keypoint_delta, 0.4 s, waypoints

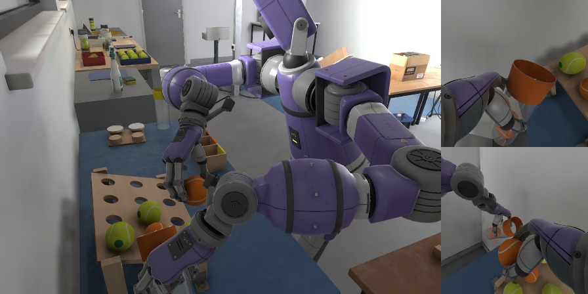R -57 390 547, 23 93 -27, -62 -7 -78, 58, tips 15 10 124, 24 83 125, 6 82 125, -11 43 55. L -88 480 379, -7 99 13, 89 0 46, 67, tips 16 -6 125, 23 -88 126, 6 -88 125, -10 -43 55. Base. Camera 668, 0 46 89, 100 0 0

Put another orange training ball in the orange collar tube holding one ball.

R440480467502487448496495498t500514499i499494500m500492499r500500500 L500499499487500495514500509t500470496i499514500m500516497r500500500 B500500500
